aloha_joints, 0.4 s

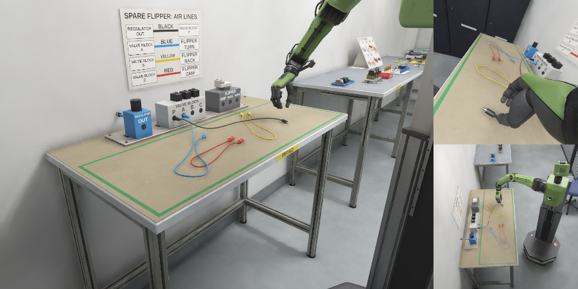R joints -59 62 36 68 65, 24 -622 922, 0 21 -98, 100 8 1, 23, tips 15 28 124, 24 65 125, 6 66 125, -10 40 66. Torso joints 857. Base. Camera 739 453 1245, -33 -87 -37, -93 36 -1
[-1.030, 1.075, 0.633, 1.183, 1.127, 0.24, 0.015, 0.028, 0.124, 0.024, 0.065, 0.125, 0.006, 0.066, 0.125, -0.010, 0.040, 0.066, 0.857, 0.000, 0.000, 0.000]

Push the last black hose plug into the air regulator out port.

[-0.983, 1.035, 0.653, 1.076, 1.111, 0.24, 0.015, 0.028, 0.124, 0.024, 0.065, 0.125, 0.007, 0.066, 0.125, -0.010, 0.040, 0.066, 0.857, 0.000, 0.000, 0.000]
